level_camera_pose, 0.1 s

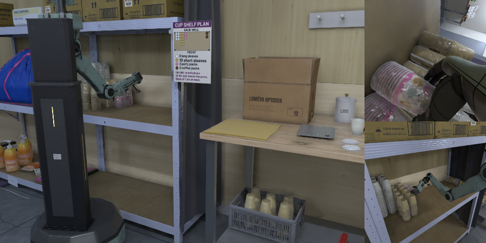R -518 371 2643, -28 40 87, -91 18 -37, 89, tips 15 3 148, 27 114 150, 5 109 150, -16 105 146. Base. Camera 1326, 0 23 97, 100 1 0
R370593911472540587409518463089t500500500i500500500m500500500r500500500 B500500500

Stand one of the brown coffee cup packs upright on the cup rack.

R373591905472540587409518463089t500499500i500501500m499500500
